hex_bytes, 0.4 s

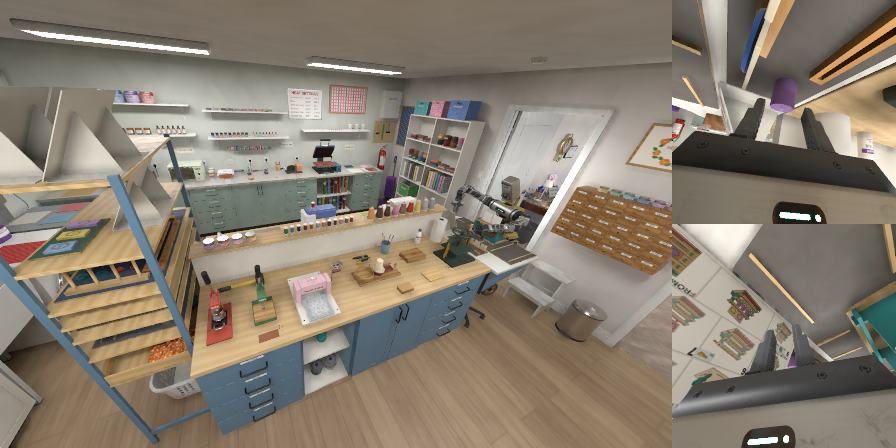R 1349 1024 2180, -7 96 -25, 99 4 -11, 24. L 1309 1124 1855, -44 74 50, -75 0 -66, 51. Base. Camera 1199, 2 49 87, 100 -5 0

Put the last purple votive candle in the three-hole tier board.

800800800800800800C93809802824800800800883800800800
